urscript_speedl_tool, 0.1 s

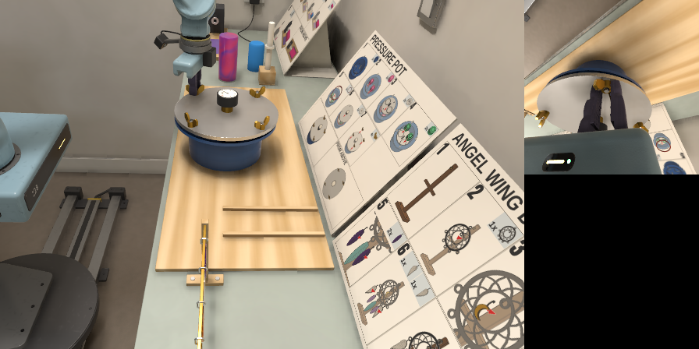R -118 415 864, 0 100 0, 23 0 97, 14. Base. Camera 549, 5 60 79, 100 -8 0

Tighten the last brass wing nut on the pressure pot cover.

speedl(in_tool([-0.011, 0.006, 0.000, 0.00, 0.00, 0.50]), a=5)
rq_move(255)
set_base([0.000, 0.000, 0.00])
